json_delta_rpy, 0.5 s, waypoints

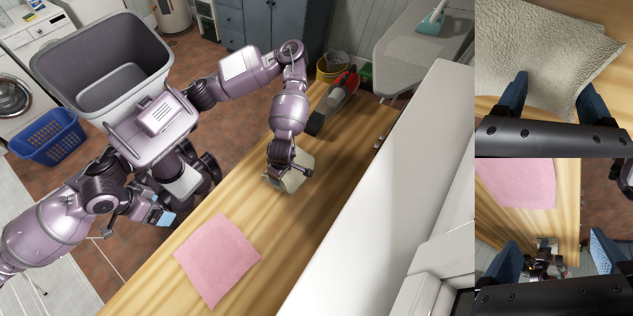R 500 -198 220, 21 37 -90, -98 4 -22, 92. L 654 192 40, -1 11 -99, 1 -99 -11, 67. Camera 879 -204 820, -43 37 -82, 76 64 -11

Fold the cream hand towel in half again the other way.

{"right": {"position": {"x": 0.0, "y": 0.2, "z": 0.1}}, "left": {"position": {"x": 3.0, "y": -1.3, "z": -2.0}, "rotation": {"roll": -1.7, "pitch": 0.1, "yaw": 0.0}, "grip": 0.66}}
